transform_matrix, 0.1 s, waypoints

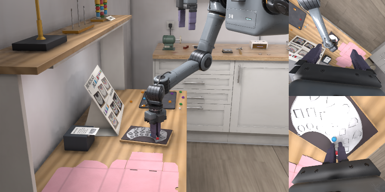R 456 -64 36, 0 0 -100, -95 -30 0, 13. L 315 -57 539, 0 0 -100, 0 100 0, 94. Base. Camera 917 1258 709, -28 -90 -32, -95 30 -1
right matrix: 0.304 -0.953 0.001 0.456 -0.953 -0.304 -0.002 -0.064 0.002 -0.001 -1.000 0.036; gripper: 0.013
left matrix: -1.000 0.000 -0.001 0.315 0.000 1.000 0.001 -0.057 0.001 0.001 -1.000 0.539; gripper: 0.094
base: 0.000 0.000 0.000

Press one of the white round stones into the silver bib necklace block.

right matrix: 0.295 -0.955 0.003 0.456 -0.955 -0.295 0.000 -0.064 0.001 -0.002 -1.000 0.036; gripper: 0.017
left matrix: -1.000 0.000 0.000 0.316 0.000 1.000 0.001 -0.056 0.000 0.001 -1.000 0.539
